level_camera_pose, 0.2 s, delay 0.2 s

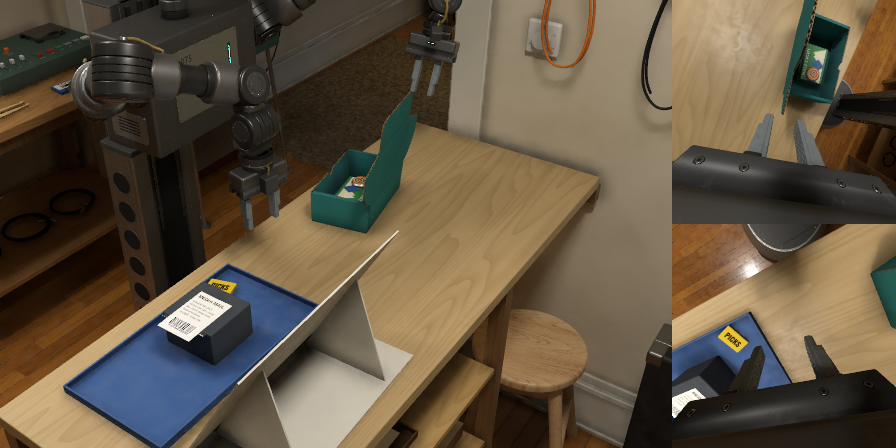R -164 905 1361, 0 100 0, 74 0 67, 56. L 191 792 1722, -23 93 -28, -91 -10 40, 30. Base. Camera 1879, -1 56 83, 100 1 0
R459726590500600500574500567056 L548698681477593472409490540030 B500500500

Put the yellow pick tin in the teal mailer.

R447727578500600500552500586060
